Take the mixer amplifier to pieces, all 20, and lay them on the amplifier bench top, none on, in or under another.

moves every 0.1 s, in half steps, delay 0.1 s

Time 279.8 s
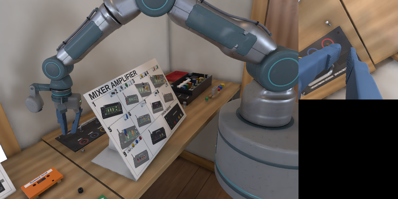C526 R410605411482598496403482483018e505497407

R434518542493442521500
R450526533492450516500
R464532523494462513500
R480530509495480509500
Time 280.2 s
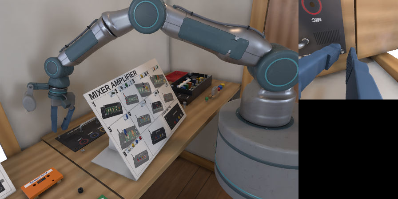C526 R397610419475595483420470448018e499511415

R495528504
R502520501
R504514501
R502506501
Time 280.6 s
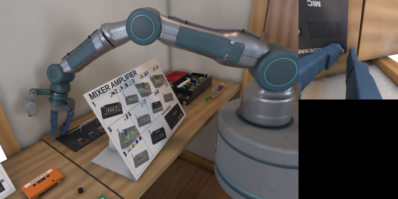C526 R395616420473594480424467444018e498515416

R502500501
hold
hold
hold
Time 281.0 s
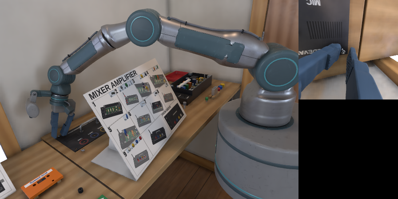C526 R395617420473594480424467445018e498515417

R506500499500500500495
R507504498
R504506498
R503506500
R504504501500500500497
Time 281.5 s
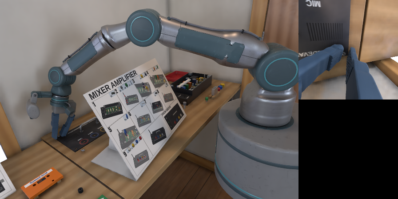C526 R396618420473594480424467445013e498516416

R504502501
R504502501
R503502500
R503502500
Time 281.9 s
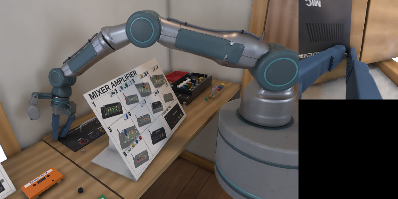C526 R396619420473594480424467444009e497516417

R503504500
R504504498500500500503
R504502498500500500503
R503502500500500500503
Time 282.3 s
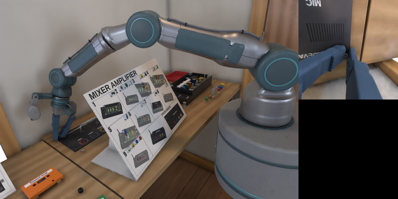C526 R396619420473594480424467444009e497516416

hold
R503502500500500500497
hold
hold
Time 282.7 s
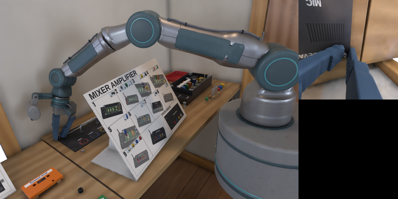C526 R396619420474594481424467444008e497516416

R501498498499498502497
R501496498
R503492500500500500500
R503488500
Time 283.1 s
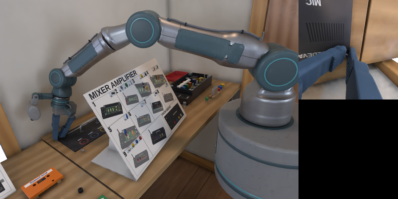C526 R396619420473594480424467444007e498516417

R503482500
R503480500
R503476500
R503472500500500500508
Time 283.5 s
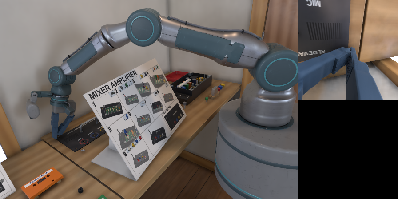C526 R396616420473594480424467444000e498514416

R503478500
hold
hold
hold
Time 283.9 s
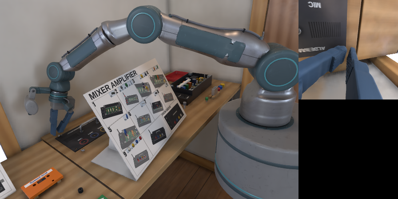C526 R396613420473594480424467444006e499513416

hold
hold
R503496500500500500524
hold
hold
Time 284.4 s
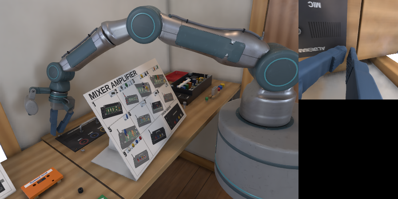C526 R396613420474594480424467444006e498513416

hold
hold
hold
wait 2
R507492498501492498500
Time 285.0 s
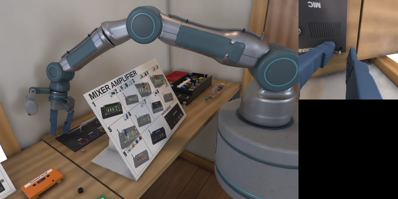C526 R396613420474594480424467444030e498513416

R509488492504480498500
R512488481508462493500
R516490472512448489500
R517494472514440489500
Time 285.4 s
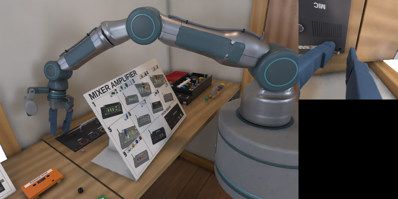C526 R397612417481596480436472428030e497517414

R520496474515436490500
R519498481516436492500
R516496488517438494500
R513496496518438496500
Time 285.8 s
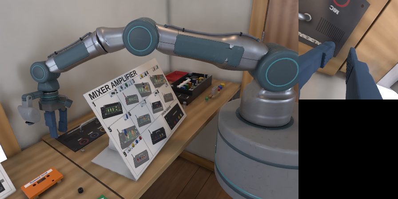C526 R400612412496599486475486404030e494523409

R511496502518438498500
R509496509518438500500
R506496514518438503500
R503496523517438505500
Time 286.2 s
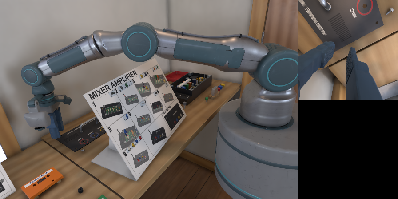C526 R401612413500600499521499402030e494523406

R503498528517438507500
R500500532516440509500
R500500532515442510500
R499502529510452510500
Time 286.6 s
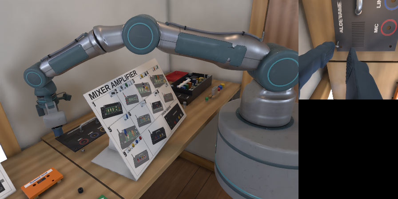C526 R401612419493599510562512422030e496516406

R499502523508464509500
R500506514504482504500
R504508505501494502500
R504506499
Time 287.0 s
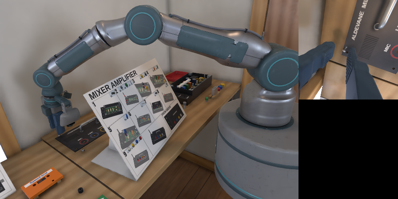C526 R400614423486598512577519439030e497513407

R504500499
hold
hold
R502504499
R500512497
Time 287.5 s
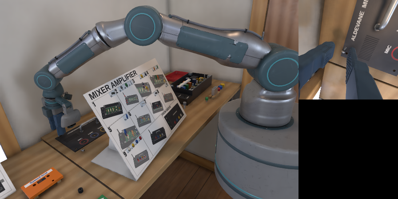C526 R400615423485598512577519439030e497513407

R500514497
R500510500
R500506503
R498502504
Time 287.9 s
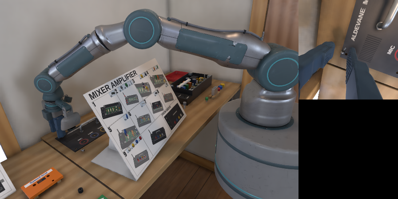C526 R400618423485598512577519439030e496516407

R497498505
R495498507
R495498507
R495496507
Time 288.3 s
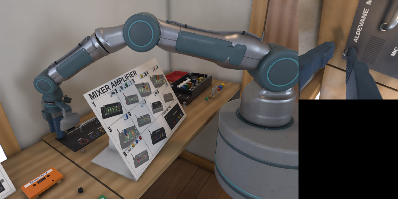C526 R398619424486598512577519439030e495519408

R495494507
R493496508
R493498508
R493498508
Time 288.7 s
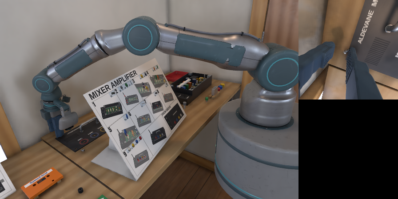C526 R396618426486598512577519439030e495521409

R492498506
R494498505
R497498505
R499498506
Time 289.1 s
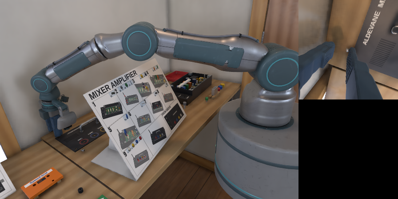C526 R394619427486598512577519439030e494525409

hold
R503496500
R506488498
R511478494
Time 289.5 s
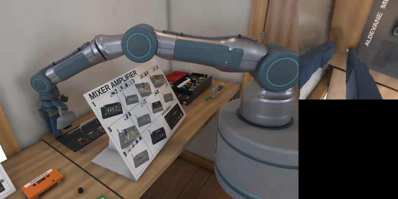C526 R394619427486598512577519439030e494525409

R511466494
R511462494
R507474497
hold
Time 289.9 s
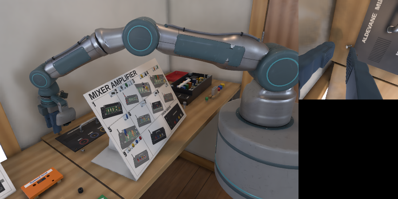C526 R395612426485598512577519439030e495519409

hold
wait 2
R504496499
hold
hold
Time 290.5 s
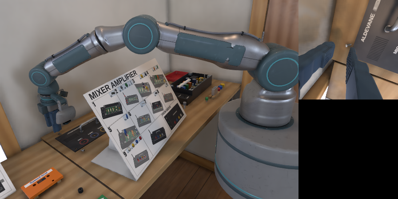C526 R396612426485598512577519439030e495519408

hold
R508482501500502500488
R518470506499508498500
R544462513493524495500
R571466522488540489500
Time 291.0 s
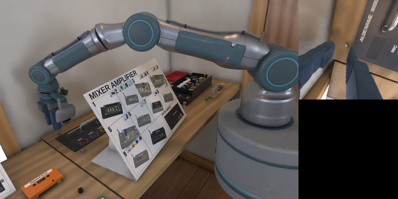C526 R398609427487598512574518435022e497513409

R588470532483552485500
R597478541478560486500
R596484552475564487500
R587490562475566488500
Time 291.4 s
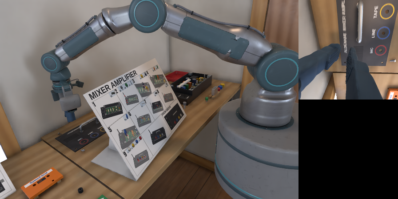C526 R416604434498600501543502410018e505501417

R574498573473566491500
R560502583472566495500
R550510592472564500500
R539518593474562504500
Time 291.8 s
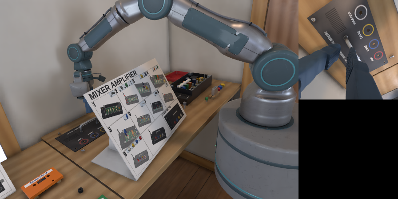C526 R430604450499598481496481402018e511498433

R527528582478552504500
R516534562484540503500
R508536537492522502500
R506532515
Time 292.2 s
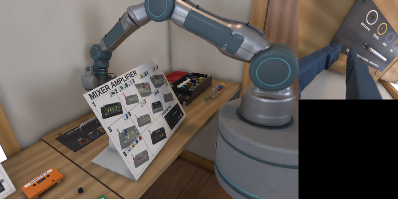C526 R435611466488594469463467413018e514502444

R503524503501502502500
R502516499
R504508498
hold
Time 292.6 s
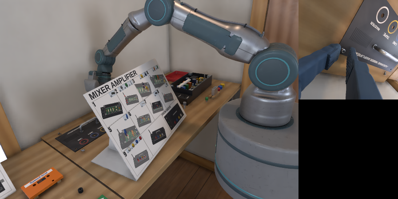C526 R435616467486594469462466414018e514504445

hold
hold
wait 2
R500498500
R499498498
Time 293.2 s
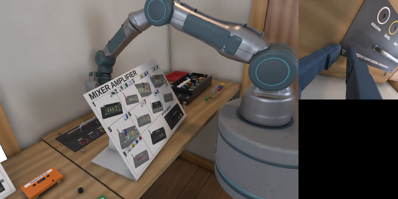C526 R435616467486594469462467414018e514504445

hold
hold
hold
R504502500500500500495
R507506501
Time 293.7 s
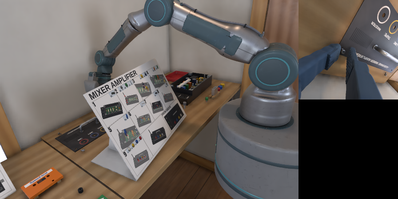C526 R435617467486594469462467414018e513505445

R507508501
R504506500500500500497
R502504499
R502504499
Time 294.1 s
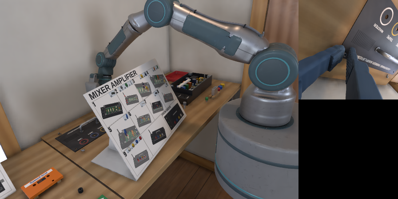C526 R436619467487594469462467414010e513506446

R502502499
R502502499
R502502499
R502502499500500500503
R502502499500500500503
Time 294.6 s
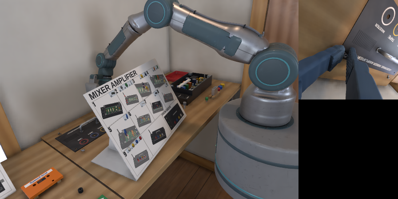C526 R436619467487594469462467414010e513506446

R502502499500500500497
hold
hold
hold
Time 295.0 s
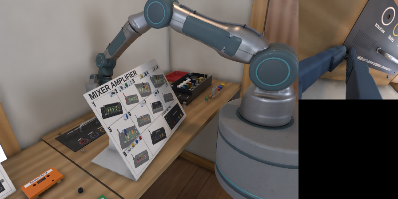C526 R436619467487594469462466414007e513506446

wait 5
R502498499
R502496499
R502490499
R504486500
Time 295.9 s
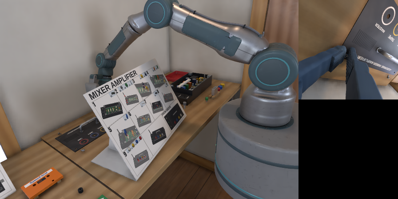C526 R435619467487594469462467414007e513506446

R509484505
R513488510
R522492516
R532496523
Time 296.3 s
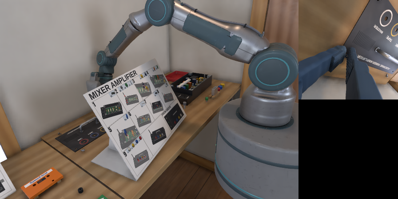C526 R438617469487594469462467414007e515504446

R534498529
R529500526
R521502517
R512502508
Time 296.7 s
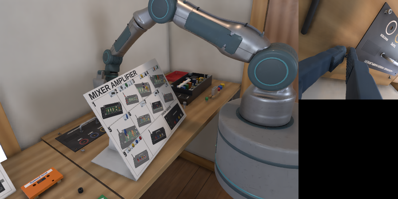C526 R444617474486594469462466414007e517503450

R507500501
hold
hold
hold
R500500500
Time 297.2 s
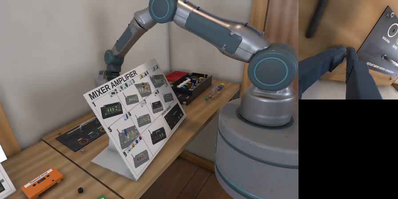C526 R444618475487594469462467414007e518503450

R500504500
R502506499
R504506498
hold
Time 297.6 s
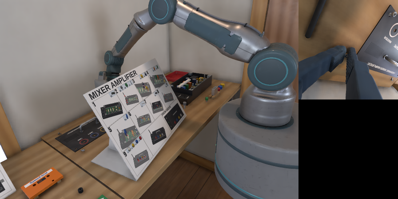C526 R444619475487594469462467414007e517504450

R502498499500500500510
R502498499
hold
hold
